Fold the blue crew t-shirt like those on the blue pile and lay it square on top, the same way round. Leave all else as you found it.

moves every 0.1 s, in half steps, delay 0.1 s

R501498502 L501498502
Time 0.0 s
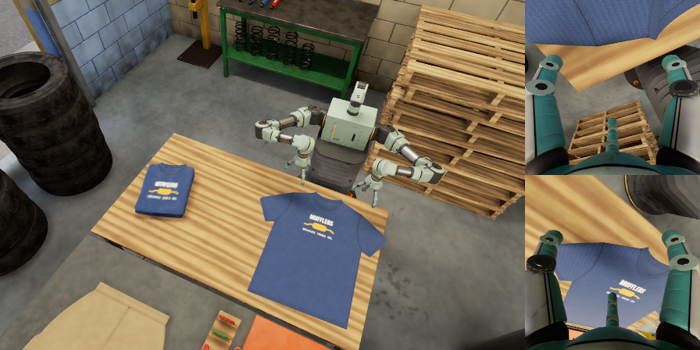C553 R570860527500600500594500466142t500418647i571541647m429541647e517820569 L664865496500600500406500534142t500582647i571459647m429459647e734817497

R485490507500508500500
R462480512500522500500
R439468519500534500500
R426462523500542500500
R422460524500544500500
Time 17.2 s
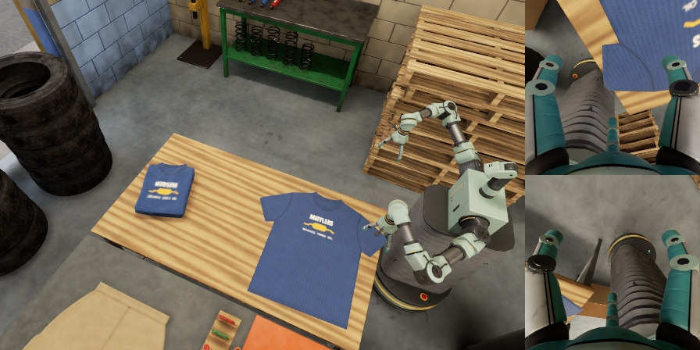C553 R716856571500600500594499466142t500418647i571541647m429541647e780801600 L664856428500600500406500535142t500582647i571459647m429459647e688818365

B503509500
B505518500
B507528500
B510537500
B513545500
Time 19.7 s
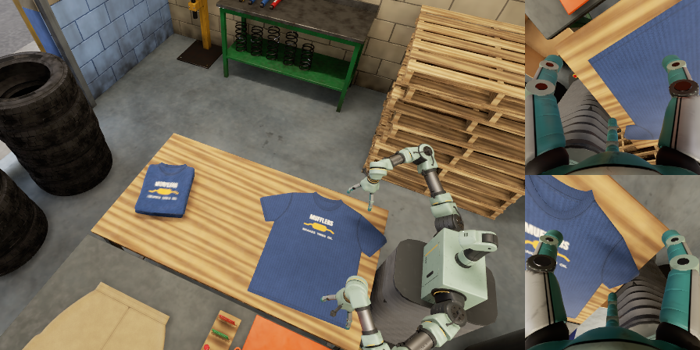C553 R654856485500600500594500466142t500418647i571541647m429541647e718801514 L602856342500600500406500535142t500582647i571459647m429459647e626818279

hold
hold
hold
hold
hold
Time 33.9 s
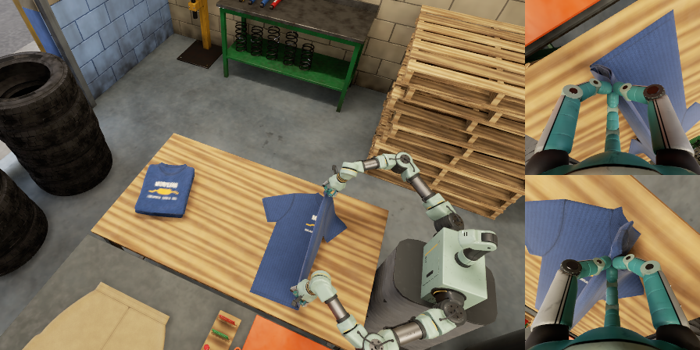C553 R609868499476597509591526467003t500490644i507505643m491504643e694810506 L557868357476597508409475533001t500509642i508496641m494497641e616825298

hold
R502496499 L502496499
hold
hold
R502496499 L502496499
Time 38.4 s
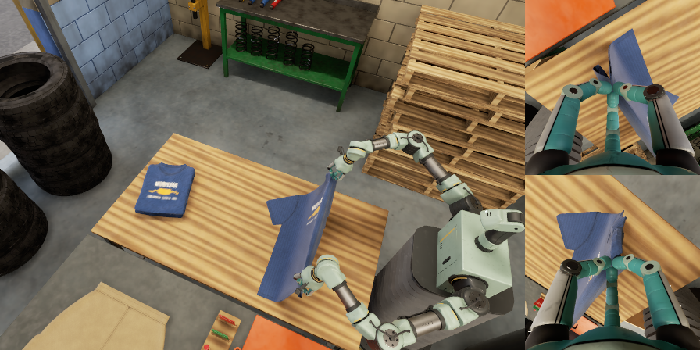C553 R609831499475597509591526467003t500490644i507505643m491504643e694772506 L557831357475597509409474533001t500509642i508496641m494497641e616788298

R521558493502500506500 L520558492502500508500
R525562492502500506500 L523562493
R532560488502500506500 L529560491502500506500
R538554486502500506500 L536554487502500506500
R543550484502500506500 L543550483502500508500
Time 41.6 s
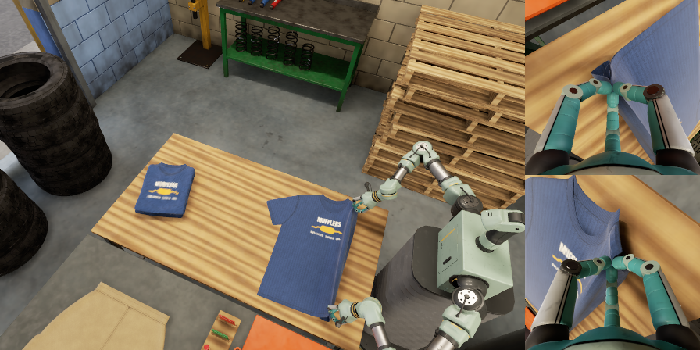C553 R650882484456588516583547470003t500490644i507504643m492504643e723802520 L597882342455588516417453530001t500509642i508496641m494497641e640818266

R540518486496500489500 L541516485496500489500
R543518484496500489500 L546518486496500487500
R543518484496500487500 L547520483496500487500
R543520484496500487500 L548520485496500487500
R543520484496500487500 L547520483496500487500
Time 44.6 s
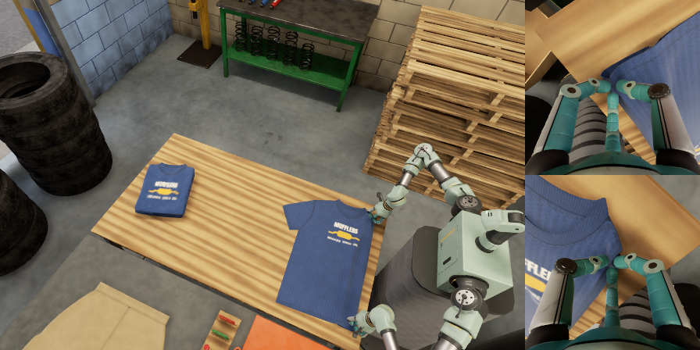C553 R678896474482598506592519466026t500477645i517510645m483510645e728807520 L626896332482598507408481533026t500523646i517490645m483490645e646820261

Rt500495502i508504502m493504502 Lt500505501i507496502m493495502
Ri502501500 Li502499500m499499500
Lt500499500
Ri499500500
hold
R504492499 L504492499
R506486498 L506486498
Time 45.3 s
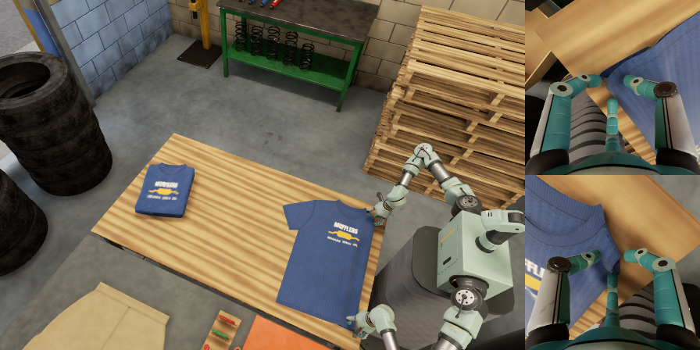C553 R678895474482598506592519466040t500472647i524514647m476514647e728807520 L626896332482598507408481534038t500527647i524486646m476486646e646820261

R508482498 L506480498
R508478498 L506476498
R506468498499500496500 L506466498499500496500e492480500
R503458497498500494500 L504456499498500494500
R501448497498500492500 L502448499496500493500
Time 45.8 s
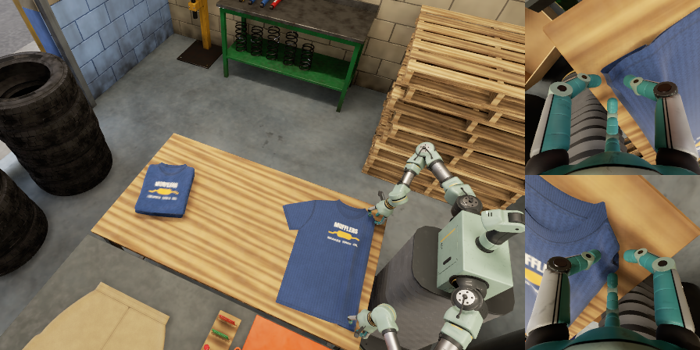C553 R679891474483598506592518466039t500472647i524514647m476514647e729804520 L627891332483598506407482533038t500527647i524486646m476486646e646817260

R497444499497500490500 L499444503495500491500
R481442508496500487500 L483440507494500487500
R464438513495500483500 L465438515495500483500
R450436520493500479500 L450436520493500479500
R447436519492498480500e450454495 L445438519493500479500
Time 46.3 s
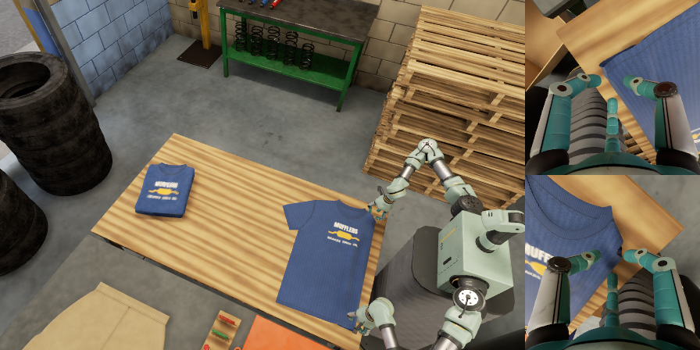C553 R674880476492600503594509466039t500472647i524514647m476514647e726798521 L623880334492600503406492534038t500527647i524486646m476486646e641812263

R460452512493500485500 L460454514495500485500
L480472508
R494486502
hold
hold
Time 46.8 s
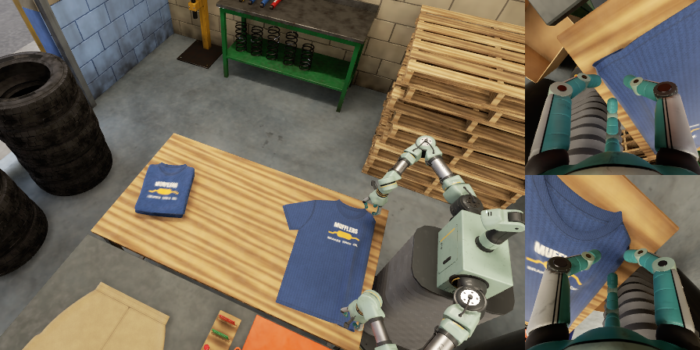C553 R669874477498600500594502466039t500472647i524514647m476514647e722793520 L618874335499600501406499534038t500527647i524486646m476486646e637810267

L500496500
R496500501t500497500i503502500m497502500 L494498502t500504500i503498500m496498500
R470502511t500495500i505503500m495503500 L468502512t500506500i505497500m495497500
R438506523 L438506523
R414508533499500498500 L414508533498500501500
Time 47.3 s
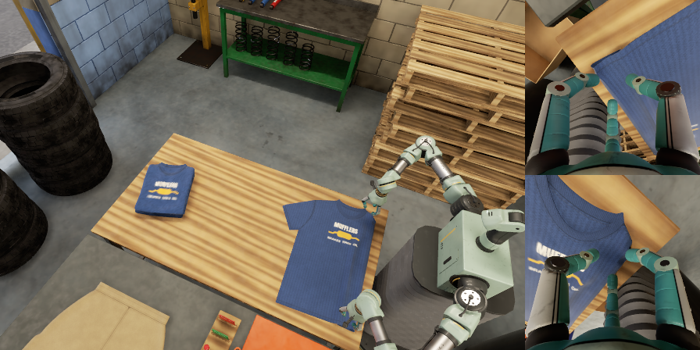C553 R664874479499600500594501466049t500468647i528516647m472516647e719793519 L612875338499600501406499534049t500533647i528484646m472484646e635810269

R401512539 L401510537
R397510540 L399512538
R397510538 L399512538500500500500
R399508538500500500500 L401512537500500500500
R401510537 L399512538
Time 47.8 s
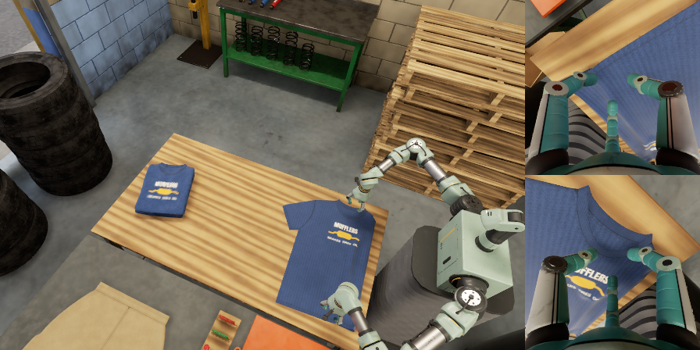C553 R645877486500600500594500466050t500467647i529517647m471517647e706794515 L594877344500600500406500534050t500533647i529483647m471483646e626812282

R399510538 L399510538498500501500
R401512537 L401512537
R414524533 L414522533
R429536526 L427534527
R442546522 L439546521
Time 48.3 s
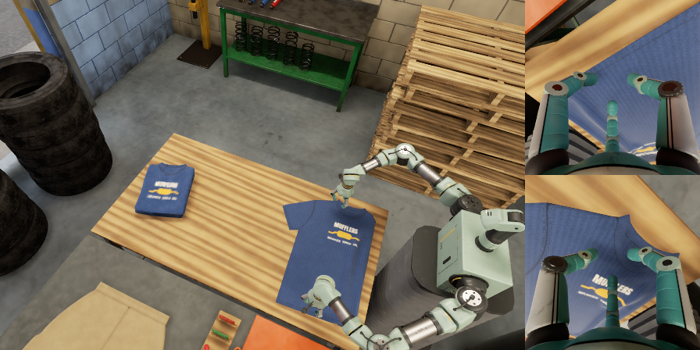C553 R626881493501600499594499466050t500467647i529517647m471517647e692798508 L575882351501600499406501534050t500533647i529483647m471483646e619814297

R447550519 L445550519
R449550518 L448552520
R451548517 L450548520
R464534513 L465534515
L481518508
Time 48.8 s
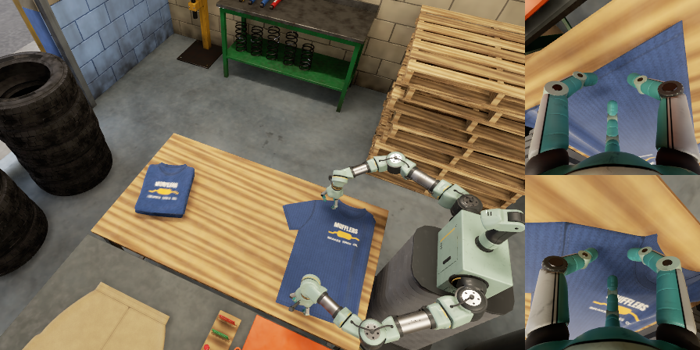C553 R615892497501600499594499466050t500467647i529517647m471517647e682806500 L563892355500600499406501534050t500533647i529483647m471483646e616818310

R496506501
R502498499
hold
hold
R502500499 L502500499
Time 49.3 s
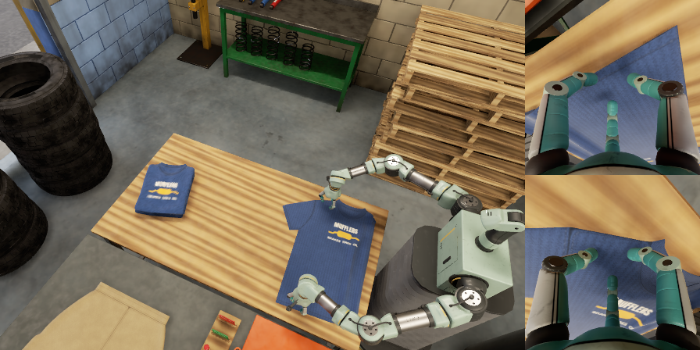C553 R615892497500600500594500466050t500467647i529517647m471517647e681807499 L563893355500600499406500534050t500533647i529483647m471483646e616819311

R503508497 L502508499
R503516497 L504516499
R506522498 L506522498
R506524498 L506522498
R506520498 L506518498
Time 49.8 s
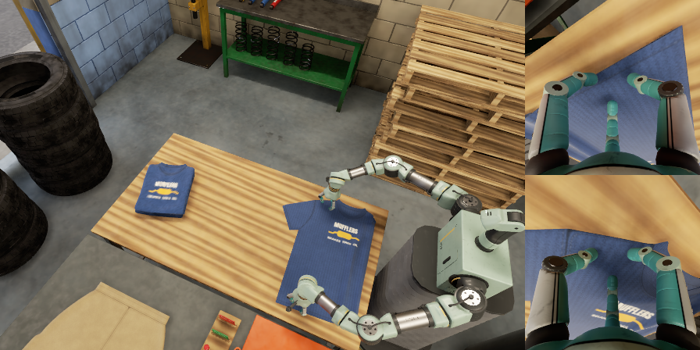C553 R615896497500600500594500466050t500467647i529517647m471517647e681809499 L563896355500600499406500534050t500533647i529483647m471483646e617821312

R504514499 L504514501
R504508499 L504510501
R504508499 L504508499
L504508499
R504506499t500499499 L504506499m499500501
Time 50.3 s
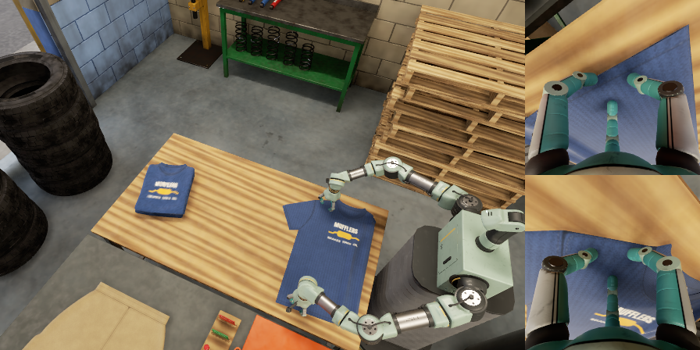C553 R615897497500600500594500466050t500467647i529517647m471517647e681810498 L563898355499600499406499534050t500533647i529484646m472483646e617822312

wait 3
Lt500501500
Li499499501
hold
Lm498500501
hold
Rt500503500i497498500m504498500 Lt500496500i496502501m503502501
Ri496498500 L504504499t500495500i495502500m504502500
Rt500504500m504498500 Lt500495500i495503500m504503500
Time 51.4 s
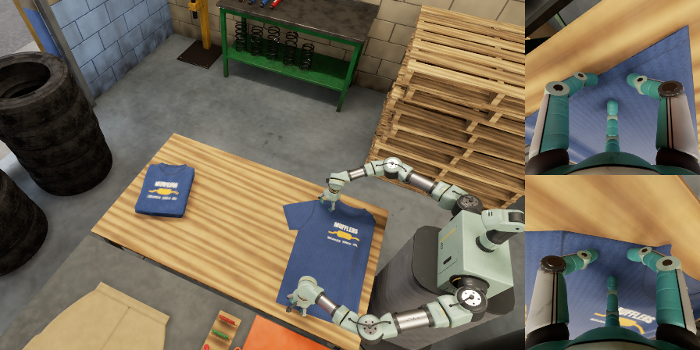C553 R615897497500600500594500466047t500469646i527516646m473516646e681810498 L563897355500600499406500534045t500530647i527485647m473484647e617822313

Rt500504500i496498500m504498500 Lt500494498i492505497m508505497
Lt500481492i476514488m524514488
Rt500505499i492495498m508495498 Lt500472485i466520477m535520477
Rt500518492i477486488m524486488 Lt500479490i475514484m526515484
Rt500529485i466480476m535480476 Lt500492498i489505495m511505495
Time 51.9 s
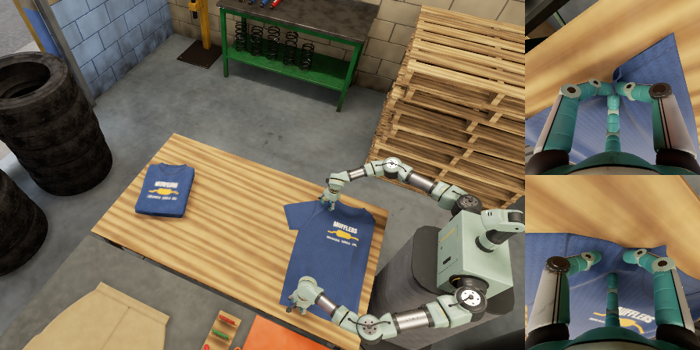C553 R615898497500600500594500466023t500478644i516509643m483509643e681810498 L563899355500600499406500534003t500512640i508497638m492497638e617822312

Rt500522489i475485483m526485483 L502494499t500498501i496501500m504500500
Rt500507499i490495496m512495495 Lt500500502i498500502m502499502
Rt500501502i496499501m505499500 Lt500499501i498500502m502499502
Rt500500502i499501502m503500501 Lt500499502i499500503m501499503
Rt500501502i499501503m503500502 Lt500500501i500499502m500499502
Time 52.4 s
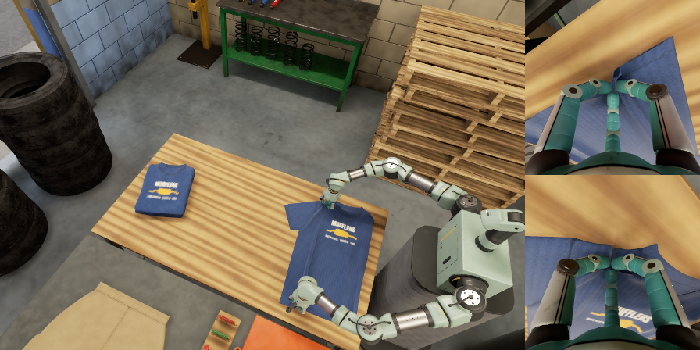C553 R616898497500600500594500466005t500487643i508503641m490504641e681810498 L563898355500600499406500534006t500513644i509495643m491495643e617822312

R502500499t500501502i500501503m502501502 L502502499t500502501i503498502m497498502
R502504499t500500502i500501503m501501502 Lt500505502i506496502m494496503
Lt500506502i507496502m493495503
Ri501501501m500501501 Lt500507502m493496502
Rt500498501 L503504501t500507502m493496502
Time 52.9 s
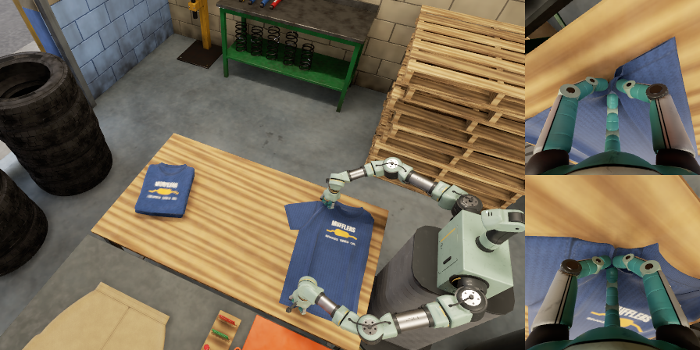C553 R615898497500600500594500466005t500489645i508504644m490505644e681810498 L563898355499600499406500534017t500517645i516491646m486492645e617822312

R504504499i502502501m499501501 Lt500506502m494496502
Rm499501502 Lt500506502m494496502
Rt500497502
R504506499i502501501 Lt500505502m495497502
Rm498502501 L504506499m495498502
Lt500498499i495503498m503502499
Ri501501501 Lt500493497i489506495m509506496
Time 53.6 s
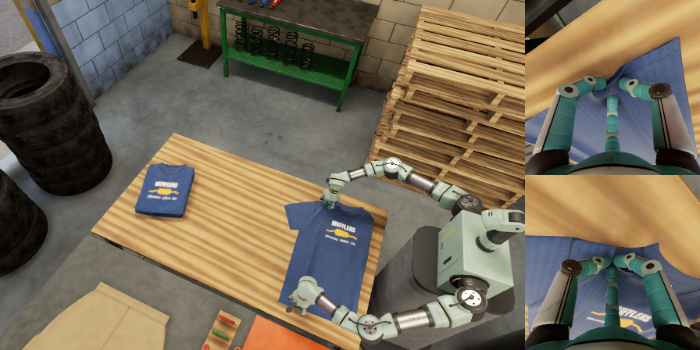C553 R615898497500600500594500466007t500488645i510505645m490506645e681810498 L563898355499600500406500534022t500519646i516491646m483490645e617822312

Rm499501501 Lt500489495i486508492m513508493
R504506499 Lt500492497i490506495m510506495
Lt500497500i496502499m504502499
Rt500501500i498499499m503499499 Lt500490496i487507493m513507493
R504504499t500503498i494496497m507496497 L504502499t500479488i475515480m525514481
Rt500505498i492495496m508495496 L504504499t500474482i469518471m531517472
Rt500504498
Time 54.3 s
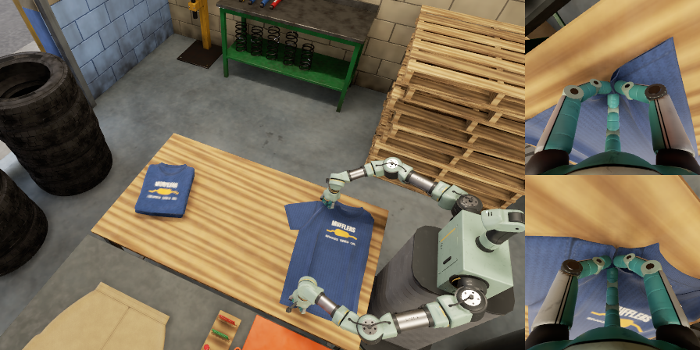C553 R615898497500600500594500466004t500489645i508504644m490505644e681810498 L563898355499600499406500534003t500511643i508495642m492497642e617822312

Ri493497497m507497497 L504504499
R504504499i494497497
Rm506497497 Lt500475483
Rt500503499i495498498m506498498 L504504499
Rt500502499i496498498m505498498
hold
Rt500501500i497499499m504499499
Rm503499499
hold
R504506499i498500499
Rt500499500i499500500m502500500
Rt500507497i490495495m510495495
Rt500517490i477488483m523487483
R504504499t500527481i467482469m534481469
Rt500528480i466481467m534481467 L504506499
hold
L504504499
Rt500527480
R504506499
hold
R504504499
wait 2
R511494496499500498500 L511494496499500498500
R519484494499500496500 L517484493
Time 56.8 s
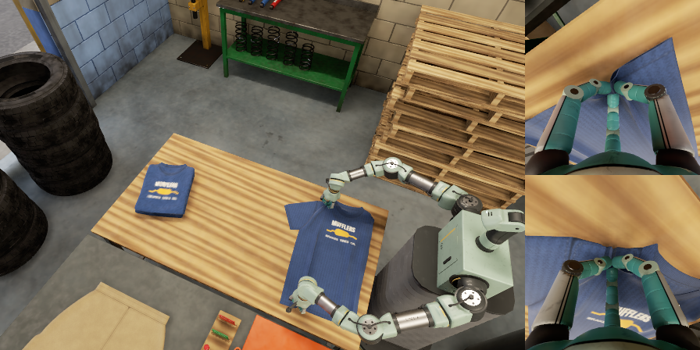C553 R615898497500600500594500466002t500491644i507503644m492504644e681810498 L563898355500600499406500534003t500511643i508495642m492497642e617822312

R525476492 L522474489499500496500
R527468492499500496500 L524466488
R526464490 L526462488499500496500
R526464490499500496500 L527462487
R527466492 L526464490499500496500
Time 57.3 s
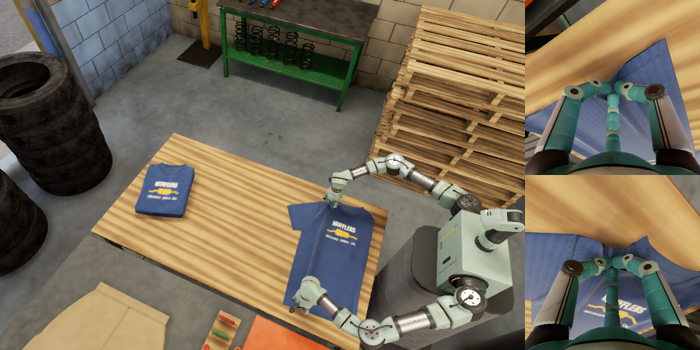C553 R620893496502600499594498466001t500491644i507503644m492504644e684806502 L568893353502600499406502534003t500511643i508495642m492497642e617819307

R525466492499500496500 L524464490
R527466492 L524464490501500496500
R526466490499500496500 L524462488
R526466490 L526464488499500496500
R525468492499500496500 L524466488499500496500
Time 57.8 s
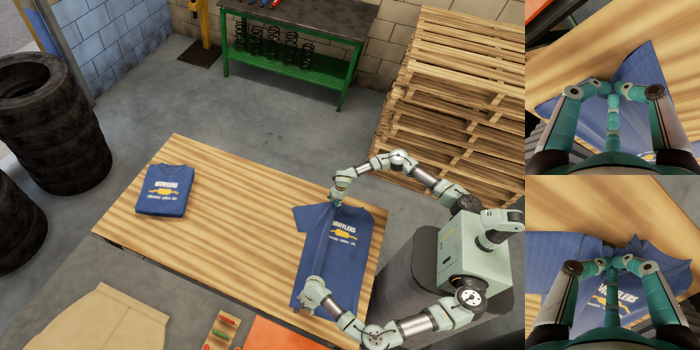C553 R625886494504600498594495466001t500491644i507503644m492504644e688801505 L572886352504600499406504534003t500511643i508495642m492497642e618815301

R517476495 L519474492
R511484496
hold
hold
hold
hold
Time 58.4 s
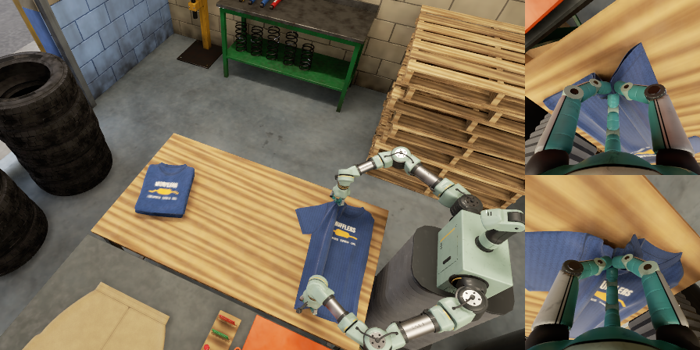C553 R627884493506600498594494466001t500491644i507503644m492504644e689800506 L574884351505600498406506534003t500511643i508495642m492497642e618814300

hold
R513480496499500498500 L515482493
R525464492 L526466490499500498500
R536450489499500496500 L535452485499500496500
R542444487499500496500 L541446483498500494500
R542444487498498494500 L541444483
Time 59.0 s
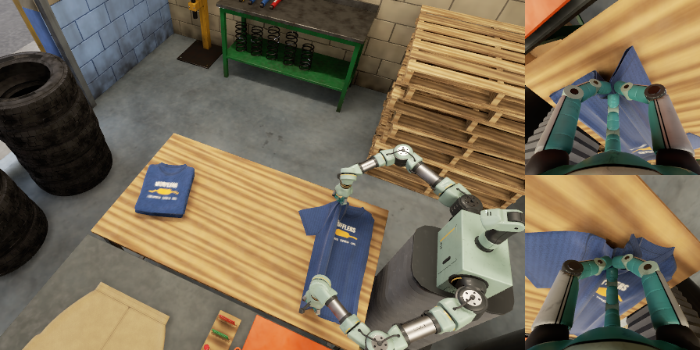C553 R631878492507600497594493466001t500491644i507503644m492504644e693796508 L578878349507600498406507534003t500511643i508495642m492497642e619810295

R542444487498500494500 L541444485498498494500
R540444488498500494500 L541444483498498494500
R540446486498500494500 L541446483498500494500
R540444486498500494500 L541446483496500495500
R540444486498500494500 L541446483496500495500
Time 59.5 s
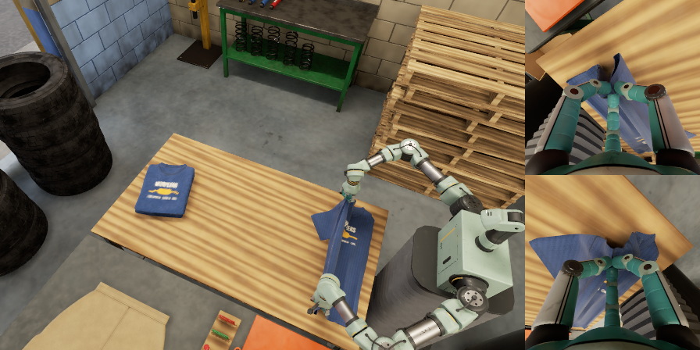C553 R639867489510599496594489466001t500491644i507503644m492504644e698789511 L586867346510599497406510534003t500511643i508495642m492497642e620805289

R541444485498500494500 L541446483
R540444488 L541446483498500494500
R541448485499500496500 L543448483
R543450484499500496500 L543452483498500494500
R543452484498500494500 L543454484
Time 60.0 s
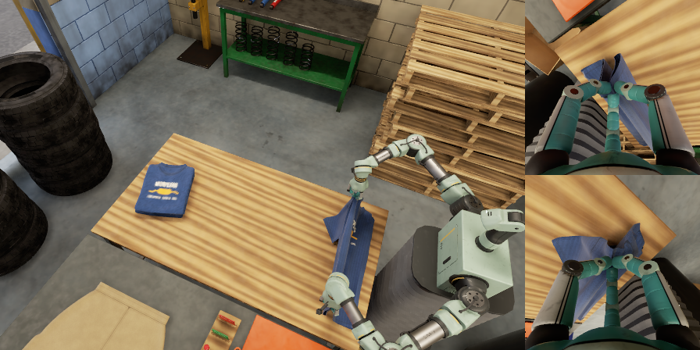C553 R647856486513599495593486467001t500491644i507503644m492504644e704783514 L595857343513599495407514534003t500511643i508495642m492497642e622799284

R543454484 L545456484499500496500
R543454484 L543454484499500496500
R545454484499500496500 L545454484
R545454484499500496500 L543454484499500496500
R545454484498500494500 L545454484499500496500
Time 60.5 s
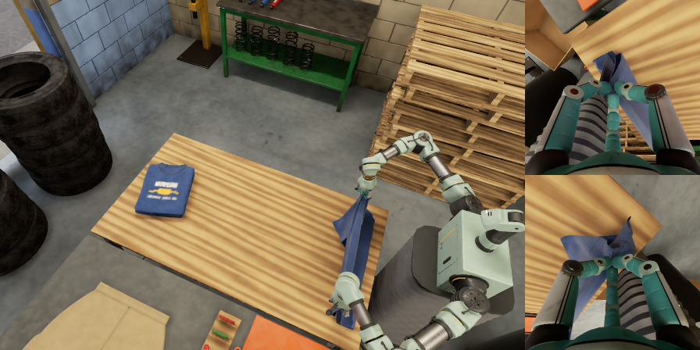C553 R655848483515599495593484467001t500491644i507503644m492504644e710779515 L603849340515599495407516534003t500511643i508495642m492497642e625795280

R543454484 L545456482498500494500
R543454484499500496500 L545454482
R544454486497500497500 L545454484
R545454484 L543454484497500497500
R545456484499500496500 L545454484
